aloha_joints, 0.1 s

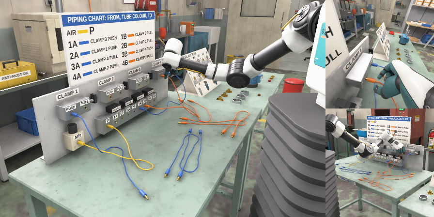R joints 30 37 70 -12 -94 118, 460 -654 181, 37 -28 -88, -61 -79 0, 9, tips 15 29 125, 16 64 125, 6 44 74, -10 40 66, -21 39 59. Torso joints 389. Base. Camera 486 638 528, 0 -92 -38, -100 0 1
[0.521, 0.652, 1.220, -0.209, -1.643, 2.059, 0.10, 0.015, 0.029, 0.125, 0.016, 0.064, 0.125, 0.006, 0.044, 0.074, -0.010, 0.040, 0.066, -0.021, 0.039, 0.059, 0.389, 0.000, 0.000, 0.000]

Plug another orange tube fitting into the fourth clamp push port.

[0.528, 0.651, 1.210, -0.211, -1.637, 2.056, 0.05, 0.015, 0.035, 0.125, 0.016, 0.061, 0.126, 0.006, 0.044, 0.073, -0.010, 0.040, 0.066, -0.021, 0.039, 0.059, 0.389, 0.000, 0.000, 0.000]
